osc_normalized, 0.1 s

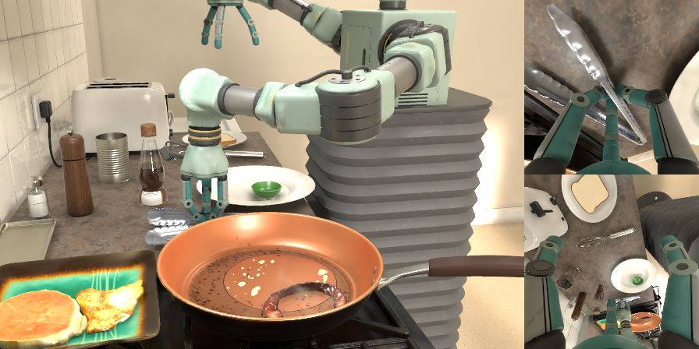R 401 -192 320, 0 0 -100, -64 77 0, 142, tips 0 -82 147, 71 41 147, -71 41 147. L 497 290 25, 3 0 -100, -13 -99 0, 1, tips 0 15 145, 5 -2 146, -5 -3 145. Camera 537 1201 414, -16 -94 -32, -99 16 0

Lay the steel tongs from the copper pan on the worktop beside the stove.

[0.000, 0.000, 0.000, 0.000, 0.000, 0.000, -1.00, 0.000, 0.000, 0.000, 0.000, 0.000, 0.000, 0.000, 0.000, 0.000, 0.000, 0.000, -0.004, 0.000, 0.000, 0.000, 0.60, 0.000, 0.000, 0.000, 0.000, 0.000, 0.000, 0.000, 0.000, 0.000]
